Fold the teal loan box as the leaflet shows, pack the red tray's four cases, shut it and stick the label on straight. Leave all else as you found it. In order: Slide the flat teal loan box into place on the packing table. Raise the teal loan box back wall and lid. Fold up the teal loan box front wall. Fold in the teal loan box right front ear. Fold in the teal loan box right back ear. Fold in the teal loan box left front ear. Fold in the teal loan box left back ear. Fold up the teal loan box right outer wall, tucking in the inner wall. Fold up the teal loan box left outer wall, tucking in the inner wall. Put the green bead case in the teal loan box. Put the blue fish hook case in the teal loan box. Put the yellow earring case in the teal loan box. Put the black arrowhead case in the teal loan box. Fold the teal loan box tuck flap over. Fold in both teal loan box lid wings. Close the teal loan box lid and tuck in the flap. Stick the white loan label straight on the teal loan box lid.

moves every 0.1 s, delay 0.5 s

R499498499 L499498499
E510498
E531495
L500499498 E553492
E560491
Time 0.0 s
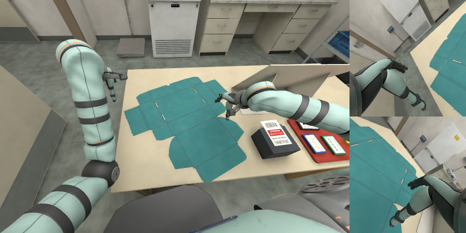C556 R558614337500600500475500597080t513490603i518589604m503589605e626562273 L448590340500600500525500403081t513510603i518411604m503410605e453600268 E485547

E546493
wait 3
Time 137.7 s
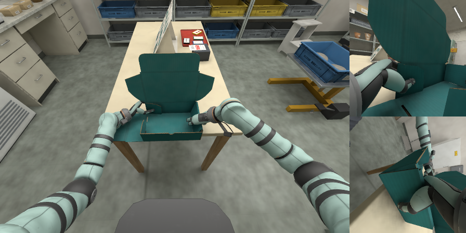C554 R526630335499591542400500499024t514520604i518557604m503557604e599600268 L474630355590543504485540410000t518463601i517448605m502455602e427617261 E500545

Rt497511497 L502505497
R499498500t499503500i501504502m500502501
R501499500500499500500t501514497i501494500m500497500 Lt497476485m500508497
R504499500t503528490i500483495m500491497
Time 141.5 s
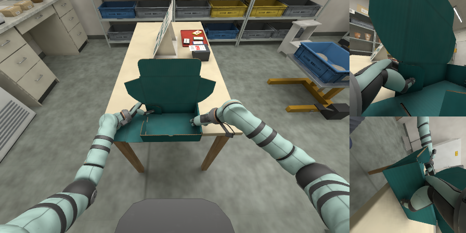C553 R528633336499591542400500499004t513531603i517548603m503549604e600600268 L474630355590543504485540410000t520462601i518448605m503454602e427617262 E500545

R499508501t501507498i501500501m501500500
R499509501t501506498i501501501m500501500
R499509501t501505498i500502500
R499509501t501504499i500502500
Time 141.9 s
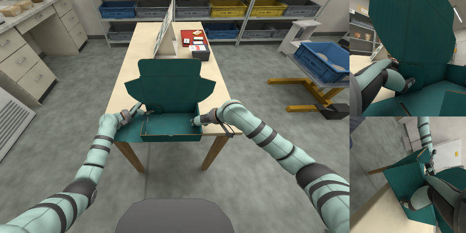C553 R529633336499591542400500498004t513531603i517548603m503548604e600600268 L474630355590543504485540410000t520462601i518448605m503454602e427617262 E500545

hold
R500509501t501504499
Ri500501500m500501500
hold
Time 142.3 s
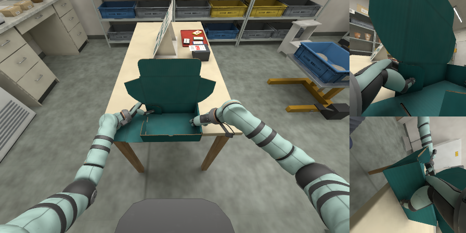C553 R528633336499591542400500498007t512529604i518549604m503549604e600601268 L474630355590543504485540410000t520462601i518448605m503454602e427617262 E500545

R500499501500500500500 L500499501500500500500
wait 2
Lt494476485
Rt500504499
R500501499
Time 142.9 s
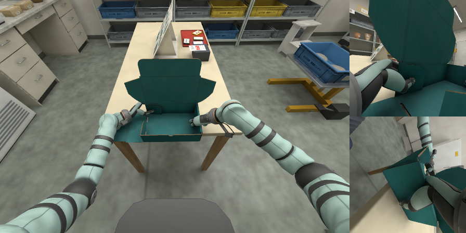C553 R528633336499591541400500498010t512528604i518551604m503550604e600600268 L474630355590543504485540410000t520463601i518448605m503454602e427617262 E500545

hold
hold
hold
hold
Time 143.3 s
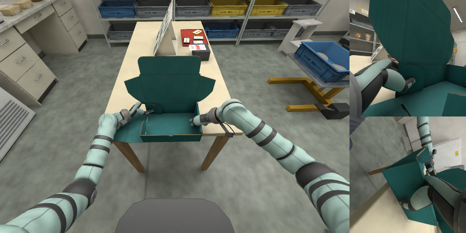C554 R528633335499591541400500498009t513529604i518552604m503550604e600600267 L474630355590543504485540410000t519463601i518448605m503455602e427617260 E500545

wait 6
R500506498501500500500 L502503496499501501500t493478487i499523488
R500511498502499500500 L504505494t491484492i499519492m501506497
R501511498 L504506495499501501500t490492496i500514494m501504498
Rt501504499 Lt489497499i500512496m501503499
R501510500 Lt490500500i500510497m501502499
Lt492501500i500509498
Lt496500499i500507498m500501500
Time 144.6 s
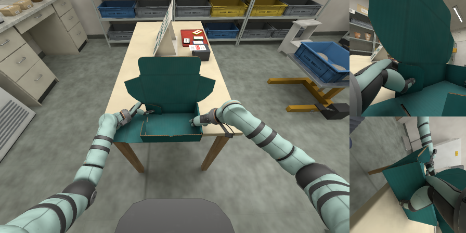C553 R528634336499591542400500498010t512528604i518552604m503550604e600601267 L474630355590543504485540410000t518463601i517448605m503454602e427617260 E500545

Lt498500500m500500501
Li499506499
Lt499500500i499505499
Ri500501501
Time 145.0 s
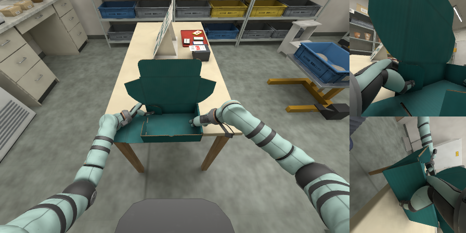C553 R528634336499591541400500498011t512527604i518552604m503550604e600600268 L475631355590544503484540410004t514466603i518447605m504453603e427617261 E500545

Lt501500500
Li500504499
hold
Lt501498500i500505499m500499501
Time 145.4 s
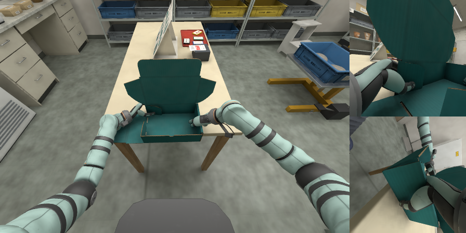C553 R528634336499591541400500498011t512527604i518552604m503550604e600600268 L475631354590544503484539410006t513468603i518447606m503452604e428618261 E500545

hold
hold
Lt501497499
Li499504499
hold
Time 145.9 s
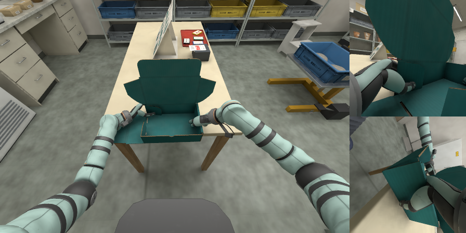C553 R528634336499591541400500498011t512527604i518553605m503550604e600600267 L475631354590544503484539409007t515469603i518448606m503451605e428618261 E500545

hold
hold
hold
hold
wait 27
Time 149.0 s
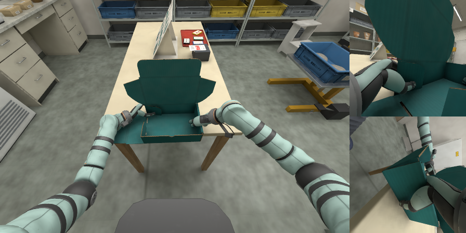C553 R528634336499591541400500498011t512527604i518553605m503550604e600601267 L475632354590544503484539409007t515468603i517448606m503451605e428618261 E500545

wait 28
R501505500 Lt502487495i500509497m500503499
R501502500t501501500i500501500m500503501 Lt504475487i500518493m500508496
R501502500t501493500i500506500m500508501 Lt505466478i499525487m501511494
Rt500492501i500507501m500509501 Lt504471482i498524489m501508496
Rt500492500 Lt503469479i497526487m500508496
Rt500496500i500502500 Lt502474485i498522490m499506497
Lt501478488i498519492m500505498
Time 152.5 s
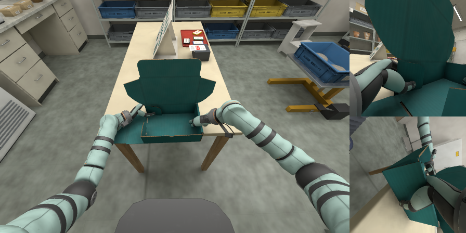C554 R528634335499591541400500498011t512527604i518553605m503550604e600600267 L475632354590544503484539409004t516467603i518448606m503453604e428618260 E500545

R501499499500500500500t500499500i500501500m500501500 Lm501504498
R501483499497500500500t500495500i500505500m500505500
R501465499492500500500t500498500i500503500m500502500 Lt503475485i502520491m500506497
R500455499488500500500t500493500i500507500m500507500 Lt503472482i502522490m500508496
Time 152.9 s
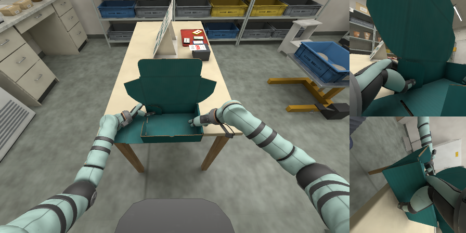C554 R528633335499591542400500498027t513519604i518559606m503559605e600600266 L475632354590544503484539409001t518465602i518448605m503454603e428618260 E500545

R495455500485501500500t500498500i500502500m500502500 Lt503470479i503524488m501509495
R479468501484504500500t500493500i500507500m500506500 Lt503470480m501508496
R463483503485507501500t500498500i500502500m500501500 Lt501474485i500522490m500507497
R454494503486509501500t500493500i500506500m500506500e463496526 Lt500475486i500522491
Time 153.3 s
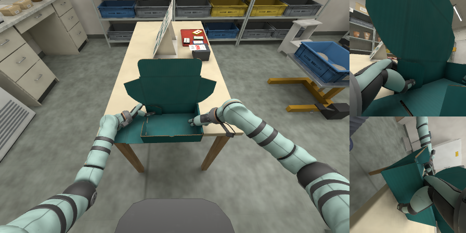C554 R528628335499592538400500498033t513516604i518562605m503563605e602595270 L475632353590544503484539409001t517465602i514449605m504453604e427618259 E500545

R454503502487510501500t500498500i500501500m500502500e461502520 Lt499478488i499520492m500506498
R468520501492507501500t500493500i500506500m500507500
R483536500497503501500t500490500i500511500m500511500
R494544499t500485500i500515500m500515500 Lt497472484i492522489
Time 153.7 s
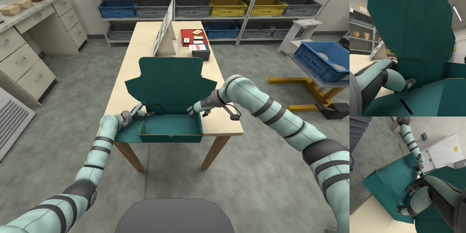C554 R522613335500599517400499502043t513511604i518568605m503568605e596584284 L475632353590544503484539410000t519464602i517449605m504454604e427618259 E500545

R500544498500501501500t500486499i500514499m500514500 Lt497469480i491525487m501506496
R501535498 Lt498467477i493527485m501508495
R500523499501500500500 L500498499499500500500t499472482i498525488m501508496
R501513499 L501493499496497499500t500470479i499527486m500510495
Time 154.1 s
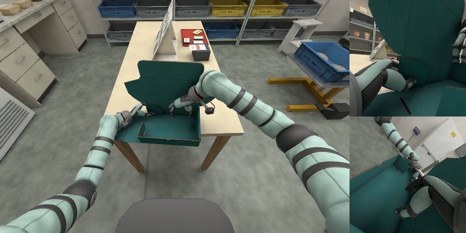C554 R506619336500600501401500514054t512506605i518573606m503573606e584588288 L475632353590544503484539409000t523466602i525450606m503455604e428618259 E500545

Rt500499500m499503501 L503488499492493499500
L504487500490492499500
Rm500504501 L504486500491493499500t502475486i500520491m501508496
Rm500505501 L503488500495495499500t502491496i500507498m501504498
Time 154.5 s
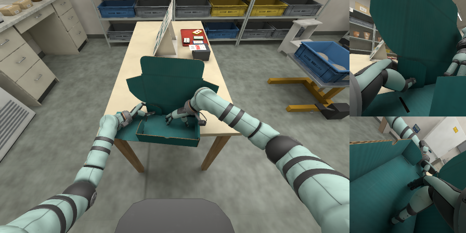C554 R504635336498600500401498515080t512491604i518587605m504588605e581595284 L475632353590544503483539409000t520463602i518449606m504454604e427618259 E500545

Lt502500500i499499500m501501499
Rm500506502 Lt503500499i498498500m500500499
Rt501501500 Lt503500499i500498499m500500499
Rm499505502 Lt502501499i500498499m500499499
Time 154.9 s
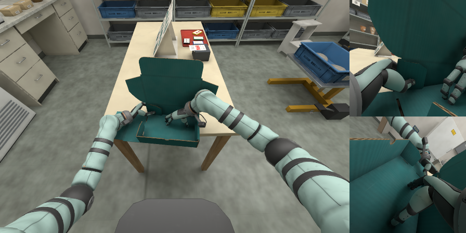C554 R504635336496600502401496515080t512489603i518587605m503587604e582596284 L476630353589545505492527404001t516464602i516449606m502452605e425618257 E500545

Lt501505501i500495500m500495500
Rm499505501 Lt498512502i501491500m501490500
Lt496514502
Lt495513501i501495499m500496500
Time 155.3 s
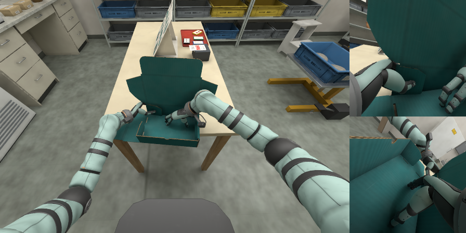C554 R504635336497600502401497515080t512489603i518587605m504589605e581596284 L476628354589544507495524403006t516467603i516447606m503450605e424619256 E500545

L500497501499500501500t495511500i501497499m500498500
Rt501501500 L498496499493496501500t496511499i501493499m500496500
Rm499505500 L496496497488492500500i501494500
L494496496485490500500t500506500i501490500m500492500
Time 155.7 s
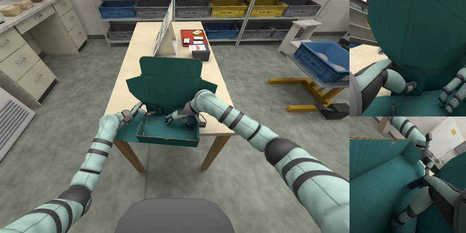C553 R504635337496600502401496515080t512489603i518588605m504589606e581596285 L476628354590543507496524403021t516475604i517440605m503443605e424619257 E500545

L492498496485490500500t502500500m500494500
Rt502502500m499505500 L483498497491492499500t502503501i500493500m500491500
Rt502503500 L474499498497494499500t502500501i499500501m500496500
Rt502504501 L470500498499495500500t501506500i499497500m500492500
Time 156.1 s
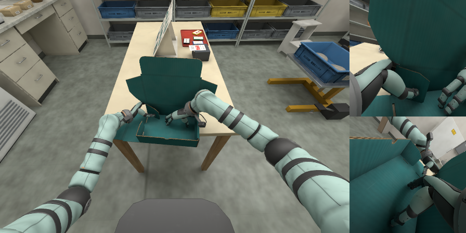C553 R504635337497600502401496515080t512489603i518588605m504590605e581595285 L475627353590543507500517401041t511489604i518433604m503438605e422619255 E500545

Rt502505501 L470500499500495500500t501502500i499500500m500497500e492500491
Rt503505502m498504501 L472501502500495500500t500506500i500495500m500493500
L475501505501496501500t500502500i500499500m500498500
Rt503505501m498503500 L480498500505501504500t500502500m500498500
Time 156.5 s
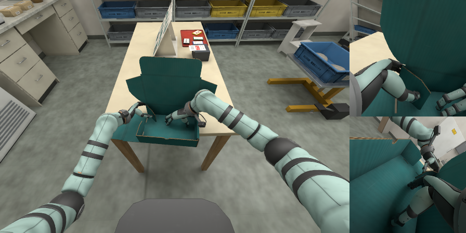C553 R504635337497600502401497515080t512490602i518588605m504590605e581595285 L469627352589544512514500401054t512493604i519424605m503430605e417619252 E500545

Rm498503500 L483494494510507507500t500499500
Rt503504501 L484493491512510508500i500501500m500501500
L484493491512510508500t500498500i500503500m500502500
L487494491512510509500t500493501i500506501
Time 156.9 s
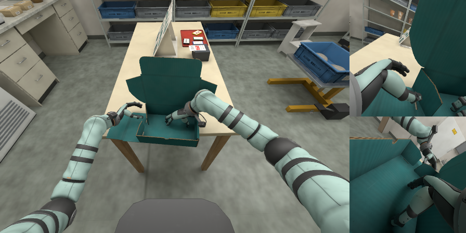C553 R505635337497600502401497515080t512490603i518588605m504591605e581595285 L457627352588544519521500402063t513498605i518422605m503423605e414618249 E500545

L490496490512510509500t500498500i500503500m500502500
L494498489511510508500t500494500i500505500m500502500
Rm498502501 L497499489511509508500t501485499i500511500m500506500
L499500489512509508500t500501500i500501500m500501500
